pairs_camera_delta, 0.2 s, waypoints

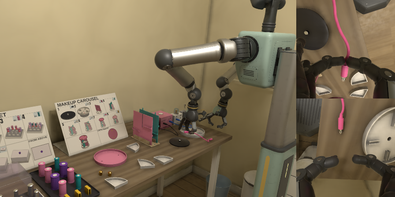R 442 186 1764, -23 92 31, -87 -34 35, 22, tips 0 -21 129, 23 103 129, 0 19 130, -23 102 129. L 236 199 1539, -8 95 29, 32 30 -90, 1, tips 0 10 129, 23 -78 145, 0 -8 131, -23 -78 145. Base. Camera 1492, 6 -96 -27

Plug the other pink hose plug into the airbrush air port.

R: position x=-20 y=+9 z=-18 rotation rx=+0.2 ry=-1.0 rz=-0.7 grip=+1 thumb thumb_x=+0 thumb_y=+0 thumb_z=+0 index index_x=+0 index_y=+0 index_z=+0 middle middle_x=+0 middle_y=+0 middle_z=+0 ring ring_x=+0 ring_y=+0 ring_z=+0 | L: position x=-12 y=+41 z=+1 rotation rx=-0.9 ry=+2.1 rz=-0.6 grip=-1 thumb thumb_x=+0 thumb_y=-8 thumb_z=-5 index index_x=+0 index_y=-1 index_z=+0 middle middle_x=+0 middle_y=+13 middle_z=-8 ring ring_x=+0 ring_y=+0 ring_z=+0 | base forward=+0 left=-1 turn_left=+0.0
